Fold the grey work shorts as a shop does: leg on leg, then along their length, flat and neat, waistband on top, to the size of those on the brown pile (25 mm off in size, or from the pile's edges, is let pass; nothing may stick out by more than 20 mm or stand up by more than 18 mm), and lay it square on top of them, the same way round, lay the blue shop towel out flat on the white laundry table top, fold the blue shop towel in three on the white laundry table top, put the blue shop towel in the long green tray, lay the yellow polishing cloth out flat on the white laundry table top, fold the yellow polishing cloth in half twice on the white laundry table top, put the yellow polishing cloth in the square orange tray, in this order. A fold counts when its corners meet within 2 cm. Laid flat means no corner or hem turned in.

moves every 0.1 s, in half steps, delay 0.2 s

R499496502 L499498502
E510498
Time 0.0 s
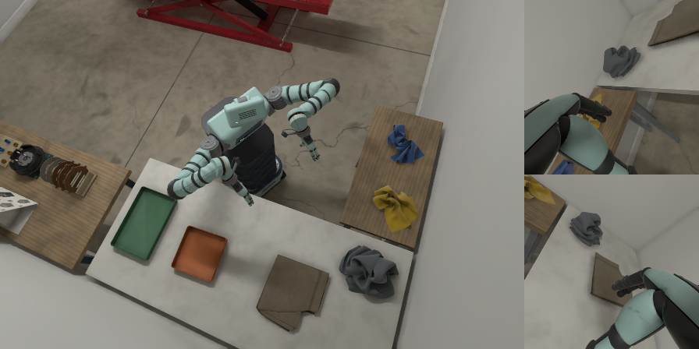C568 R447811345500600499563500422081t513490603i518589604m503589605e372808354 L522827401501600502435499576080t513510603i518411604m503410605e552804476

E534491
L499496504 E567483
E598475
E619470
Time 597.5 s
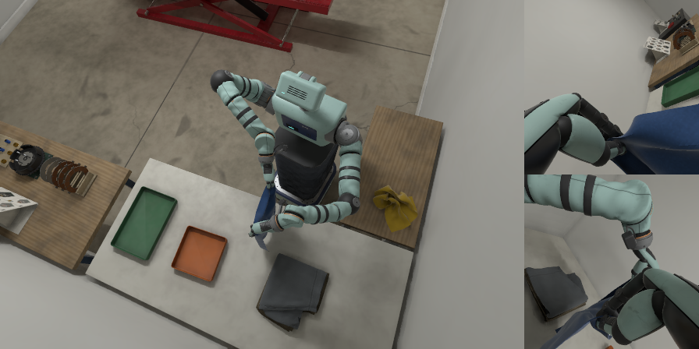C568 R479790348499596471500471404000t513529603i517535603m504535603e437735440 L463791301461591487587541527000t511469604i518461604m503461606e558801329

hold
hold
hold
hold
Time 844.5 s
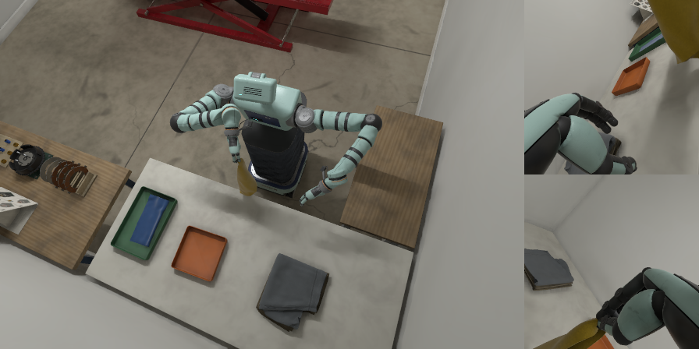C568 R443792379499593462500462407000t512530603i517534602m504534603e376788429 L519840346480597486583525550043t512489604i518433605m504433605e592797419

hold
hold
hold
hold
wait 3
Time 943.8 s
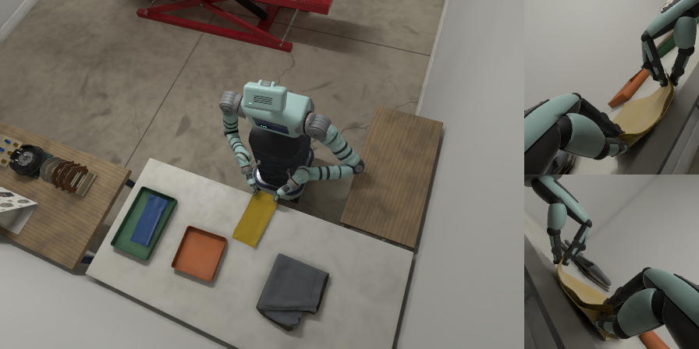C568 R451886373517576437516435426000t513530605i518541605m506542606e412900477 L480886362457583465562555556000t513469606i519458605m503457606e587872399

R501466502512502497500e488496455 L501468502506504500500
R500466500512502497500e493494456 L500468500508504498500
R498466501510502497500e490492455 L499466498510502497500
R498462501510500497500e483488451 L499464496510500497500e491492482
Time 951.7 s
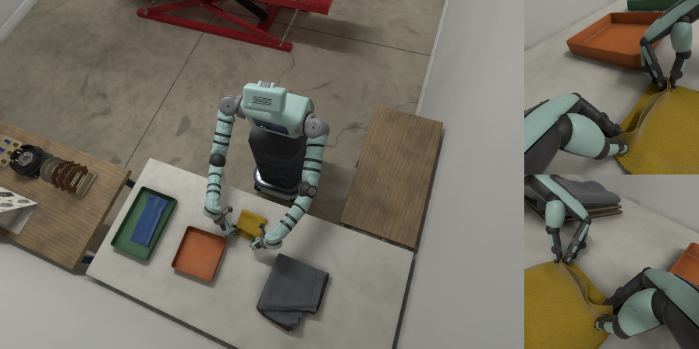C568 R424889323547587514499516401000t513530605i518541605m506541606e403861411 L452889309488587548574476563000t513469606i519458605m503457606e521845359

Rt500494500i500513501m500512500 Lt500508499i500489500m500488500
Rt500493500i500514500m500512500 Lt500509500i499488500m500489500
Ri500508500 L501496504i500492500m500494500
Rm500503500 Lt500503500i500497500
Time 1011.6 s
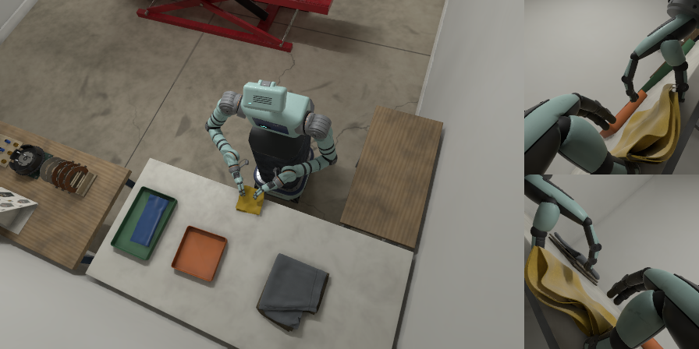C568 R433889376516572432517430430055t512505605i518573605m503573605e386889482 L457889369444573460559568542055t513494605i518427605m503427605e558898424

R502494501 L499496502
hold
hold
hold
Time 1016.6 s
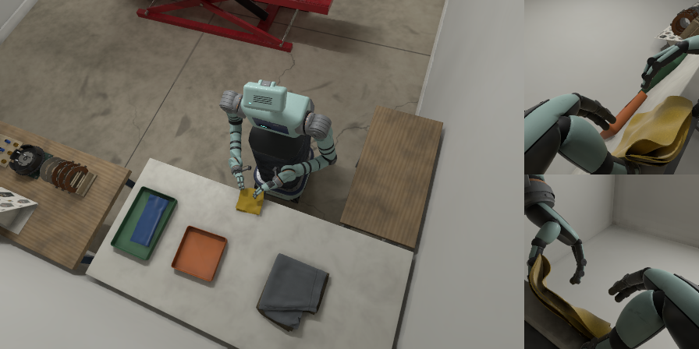C568 R432893380523521405504402480066t512500605i518579605m503579605e419898497 L457888369444573460559569542055t513494605i518427605m503427605e557898424

R501496502
hold
R500498500
R501500498
R505500497498500501500
R508500498
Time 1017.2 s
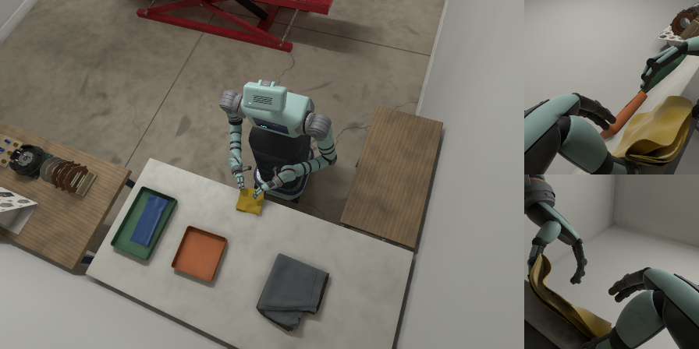C568 R432893380523521405504402480066t512500605i518579605m503579605e419898497 L457888369444573460559569542055t513494605i518427605m503427605e557898424

R508500498
R507498496
R509496496
R510498497
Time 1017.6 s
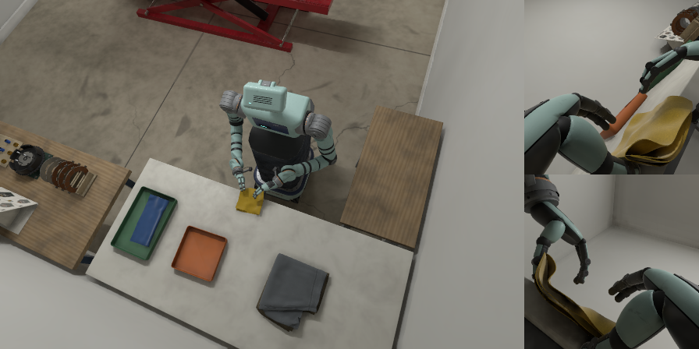C568 R434894379522520405504402481066t512500605i518579605m503579605e420899495 L457888369444573460559569542055t513494605i518427605m503427605e557898424

R506496498
R502492501
R501490504
R501490504
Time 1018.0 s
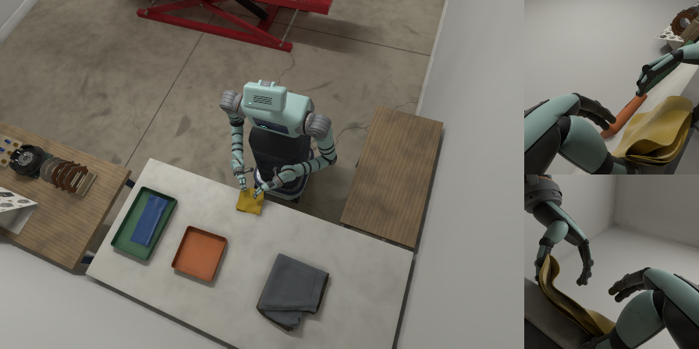C568 R435894378522520405504402481066t512500605i518579605m503579605e421899494 L457888369444573460559569542055t513494605i518427605m503427605e557898424

R502490506
R502490508
R502490508
R502492508
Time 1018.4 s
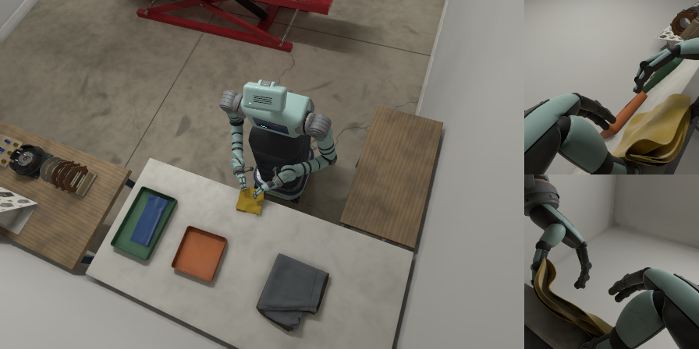C568 R435892379522520405504402481066t512500605i518579605m503579605e421899495 L457888369444573460559569542055t513494605i518427605m503427605e557898424

R502490508
R502488506
R503488503
R501488504
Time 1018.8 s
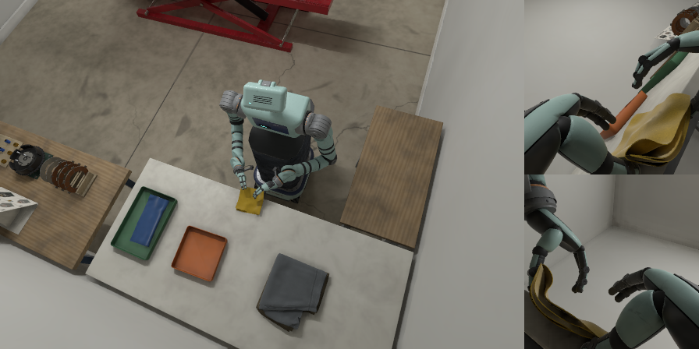C568 R435890380522520405504402480066t512500605i518579605m503579605e421899497 L457888369444573460559569542055t513494605i518427605m503427605e557898424

R499490504
R499490504
R499488504
R499488502
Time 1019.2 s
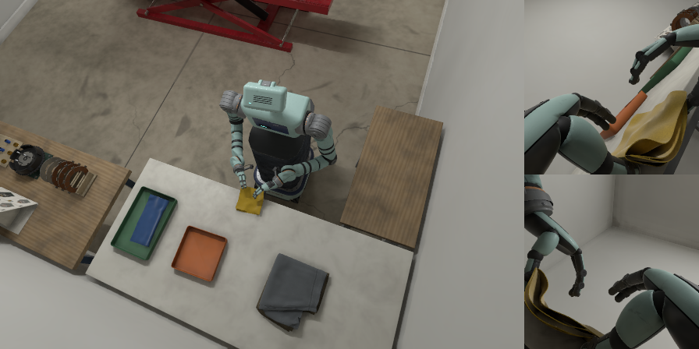C568 R436889381522520405504402480066t512500605i518579605m503579605e420898497 L457888369444573460559569542055t513494605i518427605m503427605e557898424

R499488502
R497490503
R496492501
R496494499
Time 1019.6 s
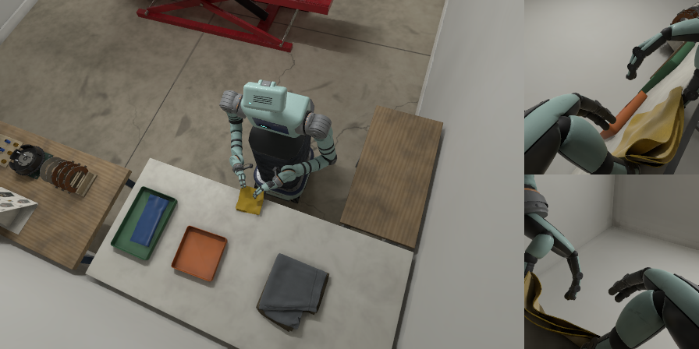C568 R435887381523520405504402480066t512500605i518579605m503579605e419898498 L457888369444573460559569542055t513494605i518427605m503427605e557898424

R494496500
R496496499
R498496501
hold
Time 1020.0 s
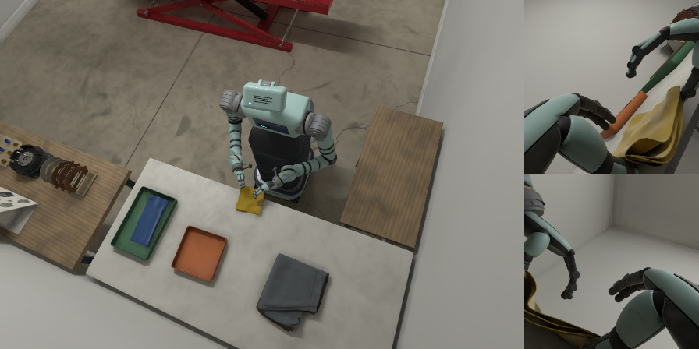C568 R434886381523520405505402481066t512500605i518579605m503579605e418898497 L457888369444573460559569542055t513494605i518427605m503427605e557898424

hold
R499502502507500502500t500502500i500496500m500497500 L505502503497500505500t500499500i500502500m500503500
R498508501513500503500t500508500i500491500m500492500 L508504506492500510500t500494500i500508500m500508500
R498508501513500503500t500511500i500487500m500488500 L511506510491500513500t500490500i500512500m500512500
R498510499514500505500t500511500i500487500m500488500 L511506510491500513500t500491500i500512500m500512500
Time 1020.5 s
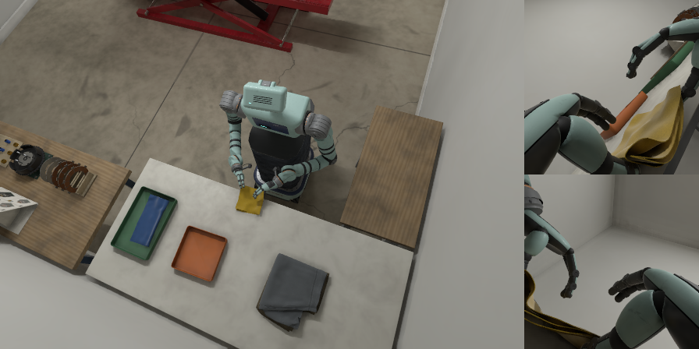C568 R433886381522522405505403478065t512501605i518578605m503578605e417898498 L457888369443572460558570542054t513494605i518427605m503427605e558898425

R499512498516500504500t500510500i500488500m500488500 L508506508491500513500t500490500i500505500m500506500
R500510500514500505500t500510500i500495500m500495500 L508506508491500513500t500497500i500503500m500503500
R500504500509500502500t500503500i500496500m500495500 Lt500496500
Rt500503500 Lt500496499i500505499m500503499
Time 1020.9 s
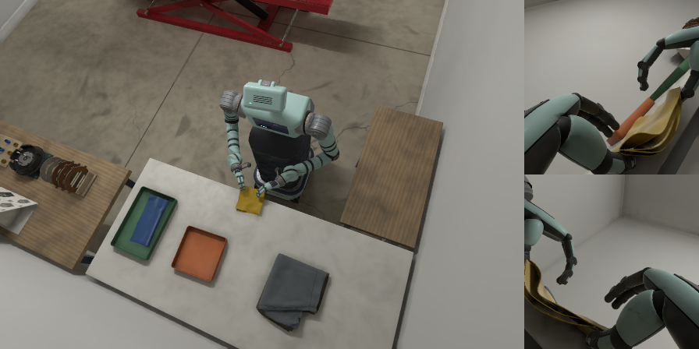C568 R433890380522533408507406468038t513513605i518562605m503564605e412897498 L459890371437563455551578537031t513484605i518440605m503440606e561898431

Rm500498500 Lt500498500i500501500m500501500
Rt501509498i500494499m500497499 Lt500499500
Rt500502500i500499500m500499500
Ri500501500
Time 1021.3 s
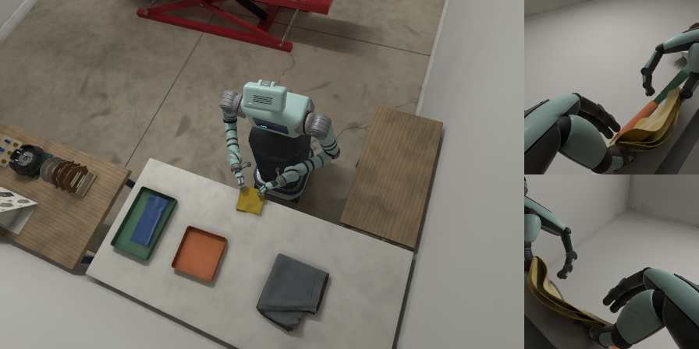C568 R433891380522537410508407464028t513518605i518559605m503559605e410897498 L460891371435560454549580535025t513480605i518443605m504442605e562897433

Rm500501500
Rt500499500
hold
R501498502501500502500t500504500i500497500m500497500 Lt500495500i500504500m500504500
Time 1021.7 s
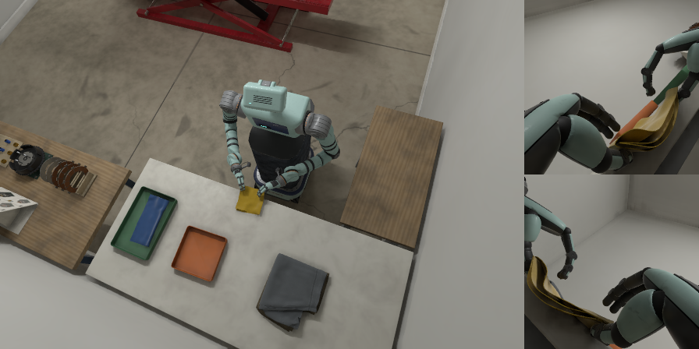C568 R433891380522537410508407464026t513520605i518558605m504558605e410897498 L460891371435560454549580535026t513480605i518442605m504442605e562897433

R500502506505500503500t500506500i500496500m500495500 L505502505t500494500i500506500m500506500
R498506509511500503500i500496500 L508506506t500494500i500506500
R498506509513500503500t500505500i500496500m500495500 L508506506t500494500i500506500m500506500
R500506506511500503500t500505500i500496500m500495500 L508504506t500494500i500506500m500506500
Rt500505500i500496500m500495500 L505502505t500494500i500506500m500506500
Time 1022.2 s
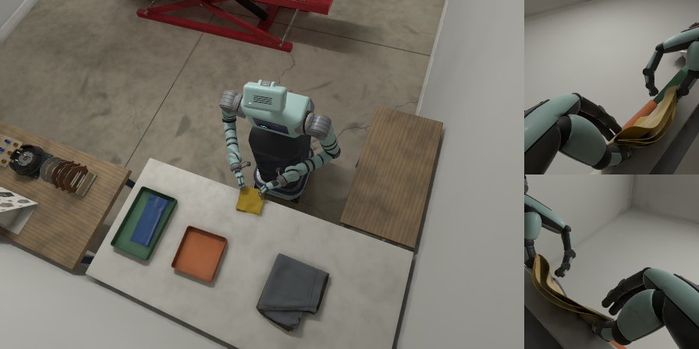C568 R433892381521541411510409460017t513525605i518555605m504554605e408896499 L460892372435560454549580535015t513475605i518447606m504447606e563897434

R501500502502500499500t500505500i500495500m500495500 Lt500494500i500506500m500506500
R501498502t500505500i500495500m500495500 Lt500494499i500506499m500506499
Rt500505500i500495500m500495500 Lt500492499i500507498m500507499
Rt500505500i500495500m500495500 Lt500494499i500507498m500507499
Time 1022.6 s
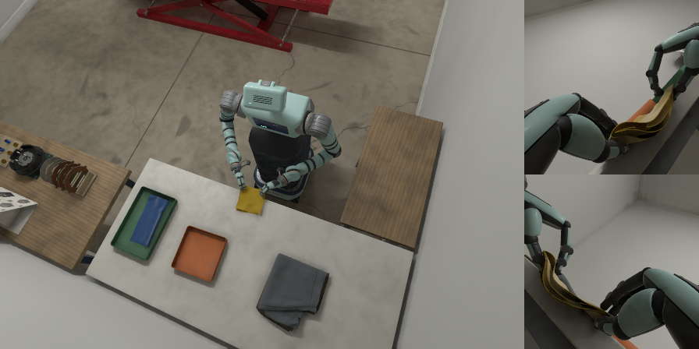C568 R432893382520546414511411455007t513530605i518550605m504549605e405895499 L461893372435560454549580535003t513469605i518453606m503453606e564897435

Rt500506500i500494500m500494500 Lt500496499m500503499
Rt500507499i500493499m500493499 Lt500489497i499505499m500505498
Rt500504499i499492498m500492499 Lt501481494i499509497m501507496
Rt500511497m500495497 Lt502474490i498513494m501510495
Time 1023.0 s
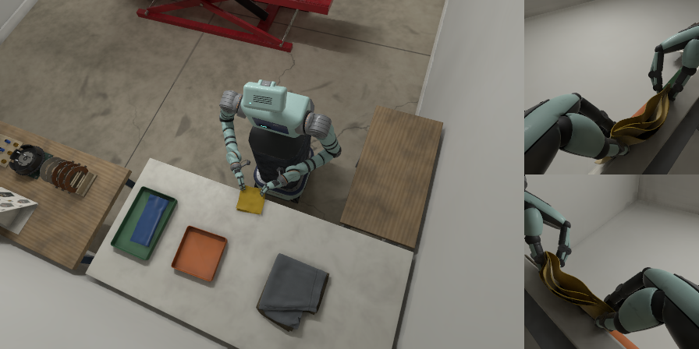C568 R432893382520546414510411455002t513532606i518547606m503545607e405895499 L461893372435560454549580535002t513470606i518456606m503455607e564897435

Rt501520494i498489496m501492496 Lt502473489i498515493
Rt502528490i498485494m501491494
Rt502528489i498484493m501489494 Lt503474490
hold
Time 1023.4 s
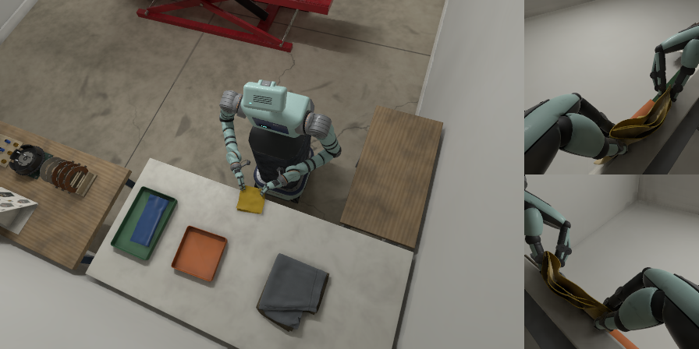C568 R432893382520546414510411455001t513531606i518544606m503544607e405895499 L461892373435560454549580535000t512469606i516456606m503455607e564897435

Rt503528489 Li497514494
hold
hold
hold
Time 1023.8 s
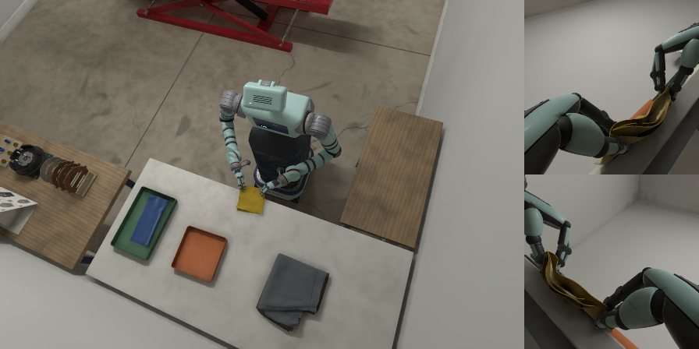C568 R432893382520546414510411455000t513531606i519545606m501544607e405895499 L461893372435560454549580535000t513468606i519456606m503455607e564897435

hold
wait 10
R500490500504500499500 L501490498502500499500
R498480499506500498500 L501480498506500498500
R497470497510500497500 L501470496510500497500
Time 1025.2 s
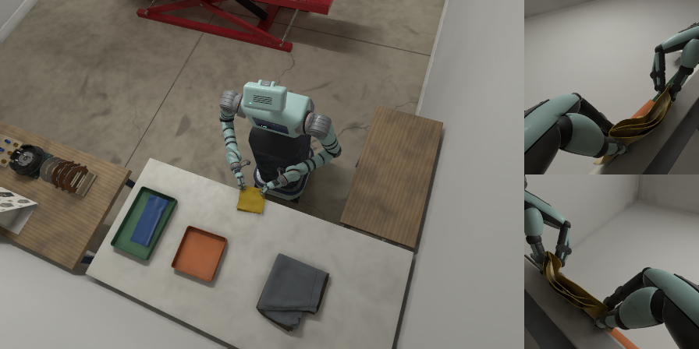C568 R432893382520547414510412455000t513531606i519545606m501544607e405895499 L461892372435560454549580535000t511468606i515455606m503455607e564897435

R495462495513500495500 L498462494509500496500m501510495
R494462493515500494500 L496460493511500495500
R494464491517500494500 L495460489515500496500
R495462489517500494500e443478455 L495462487515500494500
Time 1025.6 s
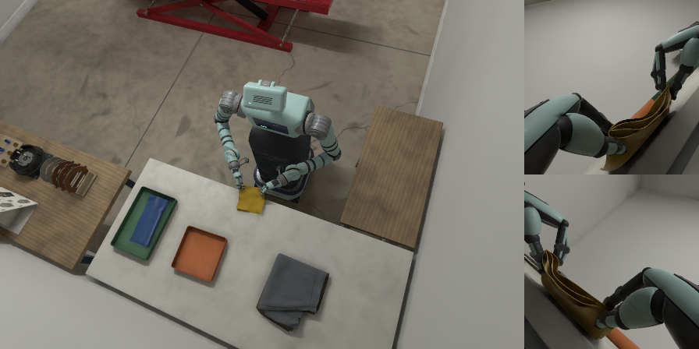C568 R431886381522553418507415447000t513531606i519545606m501543607e397893496 L461886371437565458551576540000t511468606i515455606m503456607e563897430

R496460485517500494500 L496464486515500494500
R495462483517500495500 L496466486515500494500
R495462483517500495500 L498464486513500495500
R493462481517500494500 L498464484513500495500
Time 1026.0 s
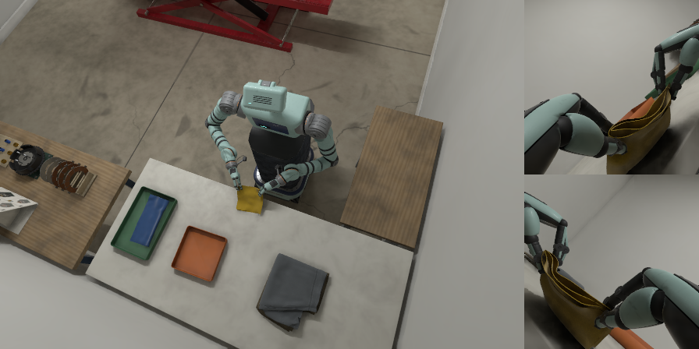C568 R430879378525562426503423436000t513531606i519544606m501543607e385889487 L460878368439572467554568549000t511468606i515455606m504456607e559897421

R493464481517500494500 L497466480515498496500
R495468481517500495500 L494468479515498494500
R494468479517500495500 L494468477513500495500
R492468477517500494500 L494468477513500495500
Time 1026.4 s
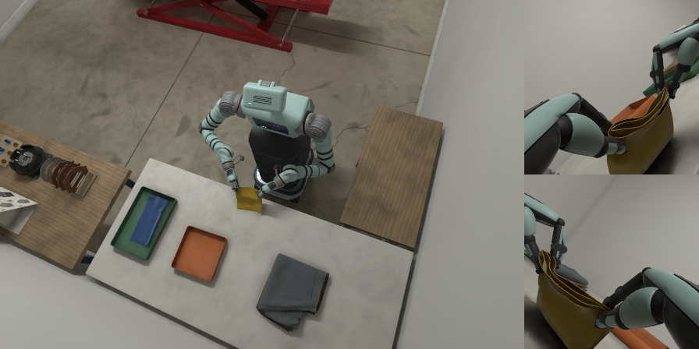C568 R429872373529571435500432426000t513531606i519544606m501543607e377883475 L459872364443578475557560557000t511468606i515455606m504456607e553896411

R492470477515500494500 L492470477513500495500
R492472477513500495500 L491470475512500497500
R491474475513500495500 L491470475512500497500
R490474476514500496500 L491472473511500495500
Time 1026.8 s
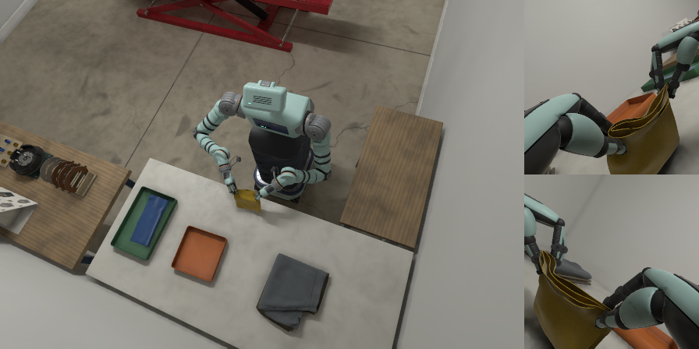C568 R427866368532577444497442419000t513531606i519544606m501543607e372877463 L457865359446583483559551562000t511468606i515455606m504456607e546893399

R488472476514500496500 L491474473511500495500
R489472474513500495500 L493474473510498497500
R493474473511500495500 L493474473510498497500
R493474473510500497500 L491476473508500498500
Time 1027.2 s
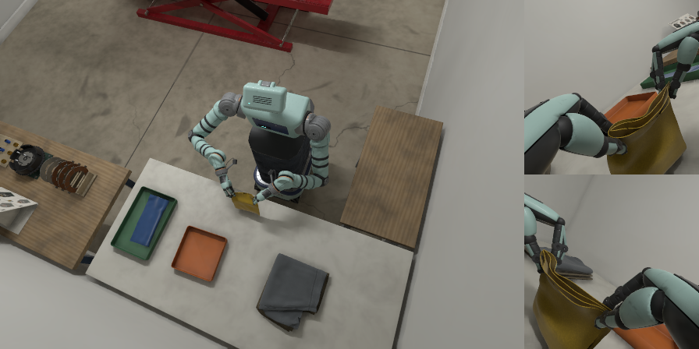C568 R424861363535581453495451413000t513531606i519544606m501543607e368869454 L455860353449585491561544566000t511468606i515455606m504456607e541887388

R491476473506500498500 L491476475504500499500
R489476474504500499500 L493474475503500497500
R491476473504500499500 L493474473503500497500
R490476471506502498500 L491476473504500499500
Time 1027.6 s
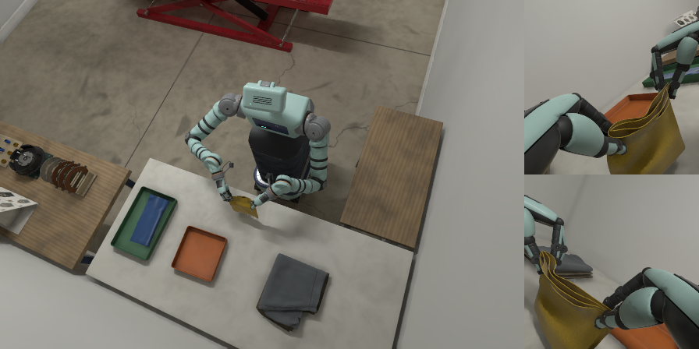C568 R422856356538583458494457410000t513531606i519544606m501543607e366862447 L452855347451587495562539569000t511468606i515455606m504456607e538881381

R490476471506502498500 L489480474504500499500
R493478473 L491482473
R493478475 L491482473e480484487
R491480473500500500500 L491480473
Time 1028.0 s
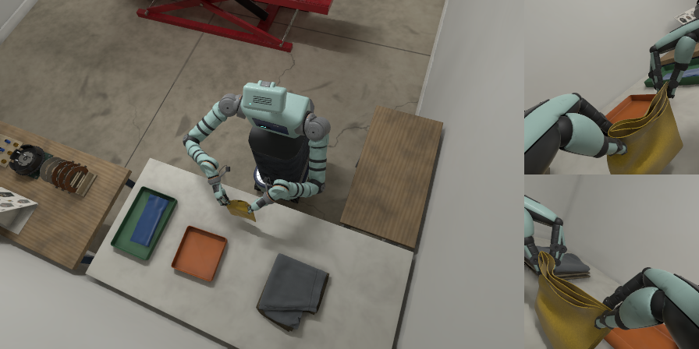C568 R420851350538584461493461408000t513531606i519544606m501543607e366857441 L450851340452588499563535570000t511468606i515455606m504456607e534875375

R491480473 L489478474
R491480473 L489478474
R491480475 L491480475
R494482483 L495484481
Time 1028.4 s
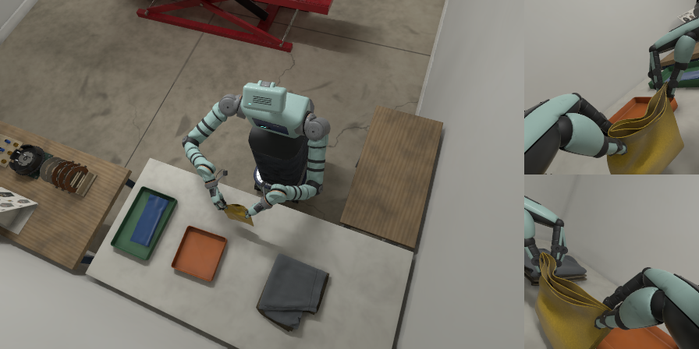C568 R417848343539584462493462408000t513531606i519544606m501543607e367853436 L447847334452588498563535570000t511468606i515455606m504456607e531871372

R497486490 L497488488
R499492496 L499492496
hold
hold
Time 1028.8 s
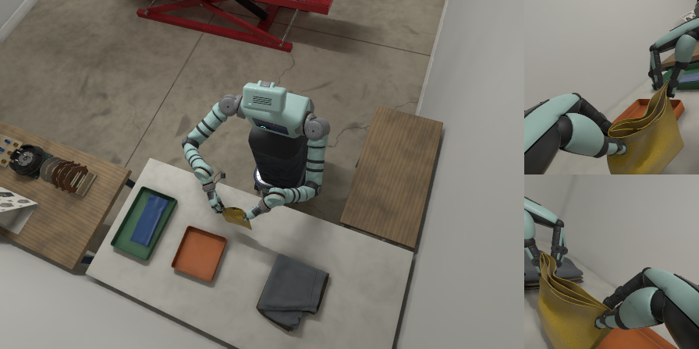C568 R416845339539584462493461408000t513531606i519544606m501543607e367851433 L445845330452588498562535570000t511468606i515455606m504456607e529867369

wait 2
B502498500
B509490500
B519480501
B527471501
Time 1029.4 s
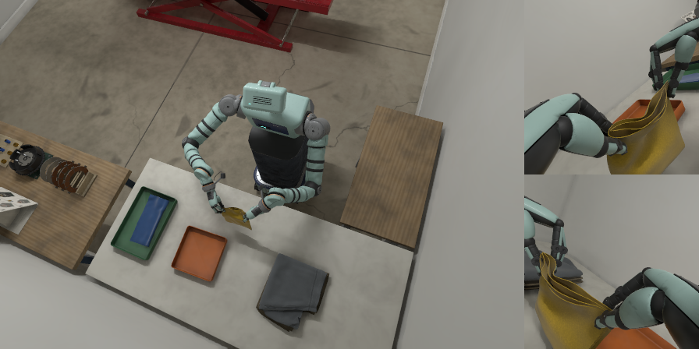C568 R416845339538584461493461408000t513531606i519544606m501543607e367851433 L445845330452588498562536570000t511468606i515455606m504456607e528867369

B534464501
B538460501
B540458501
B539458502
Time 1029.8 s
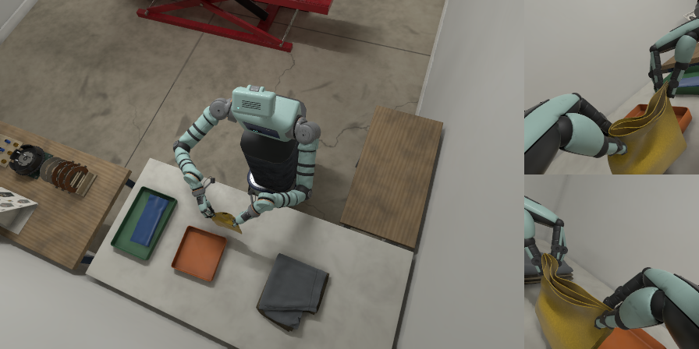C568 R400845332538584462493461408000t513531606i519544606m501543607e352851426 L430845323452588498562536570000t511468606i515455606m504456607e513867363

B535462501
B529469501
B522477501
B512487500
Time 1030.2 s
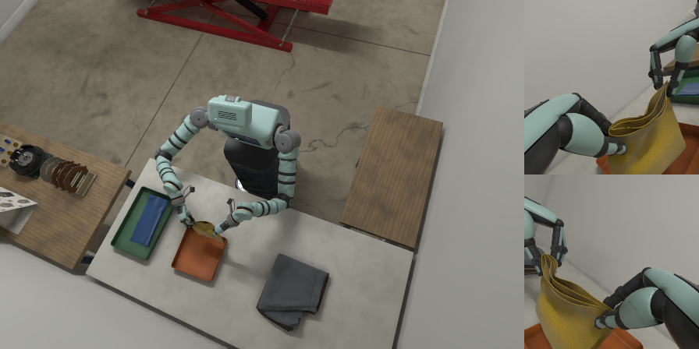C568 R377845323539584462493461408000t513531606i519544606m501543607e329851417 L407845313452588498562535570000t511468606i515455606m504456607e491867354

L511494503500500502500
hold
hold
hold
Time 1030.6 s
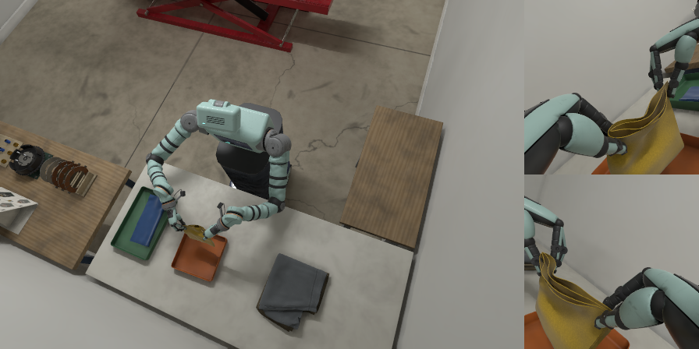C568 R369845319539584462493461408000t513531606i519544606m501543607e321851413 L399845310452588498562535570000t511468606i515455606m504456607e483868350

hold
hold
hold
hold
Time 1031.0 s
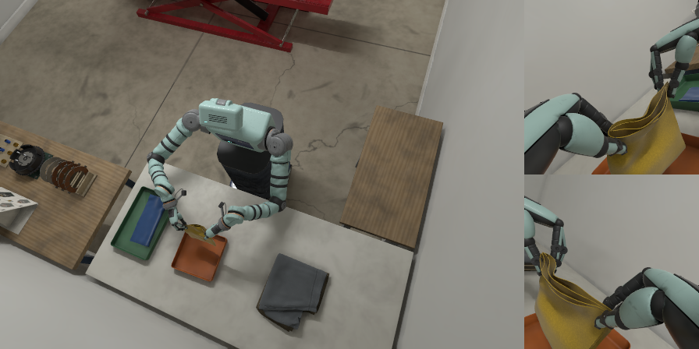C568 R370845320539584462493461408000t513531606i519544606m501543607e321851413 L400845310452588498562535570000t511468606i515455606m504456607e483867350

hold
hold
hold
hold
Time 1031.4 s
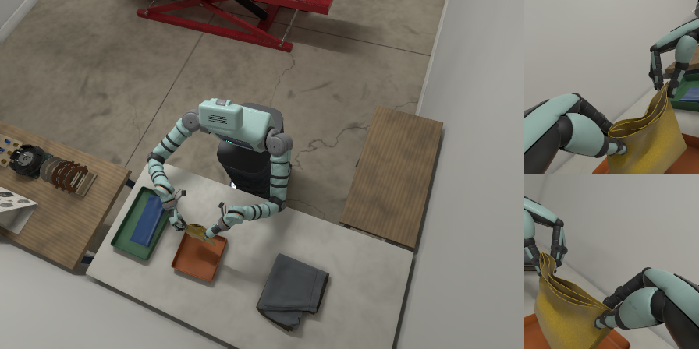C568 R370845320539584462493461408000t513531606i519544606m501543607e321851413 L400845310452587498562536570000t511468606i515455606m504456607e483867350

hold
hold
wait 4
R498496492 L498496492
R495498479500498500500 L493496481500498500500
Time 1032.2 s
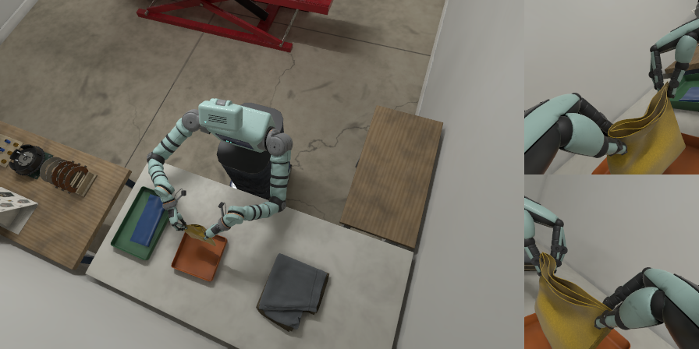C568 R370845320539584462493461408000t513531606i519544606m501543607e321851413 L400845310452588498562536570000t511468606i515455606m504456607e483867350

R490498468 L488498470
R486498460500498500500 L487498464500498500500
R484498461 L487496464500496500500
R482498463498498499500 L485496467
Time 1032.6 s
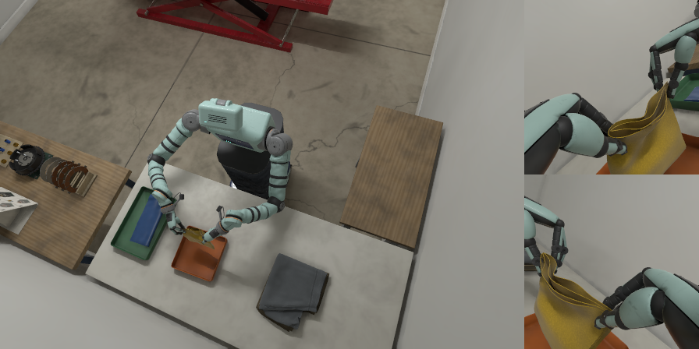C568 R368845314539584463495462408000t513531606i519544606m501543607e322850410 L398845305452588498561535571000t511468606i515455606m504456607e481865349

R480500464498496499500 L484496469498496500500
R482502461 L481496468
R482506461500498500500 L483502465498496500500
R483508465 L482508463
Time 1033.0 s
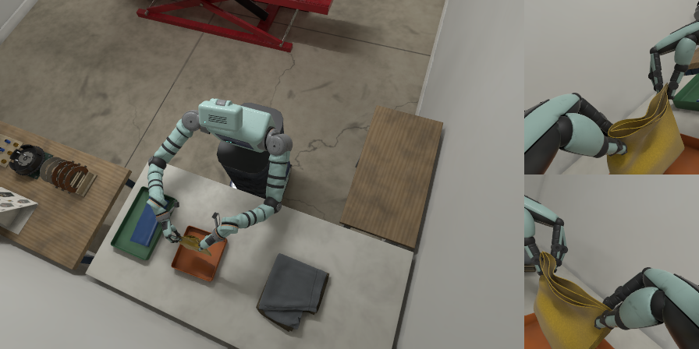C568 R363846305541583463497461408000t513531606i519544606m501543607e325848406 L394845297452588497560535572000t511468606i515455606m504456607e477861347

R484508469499498502500 L483514465500496500500
R486510470 L484516469
R489512472 L487516474498496500500
R492514475498500500500 L491514480
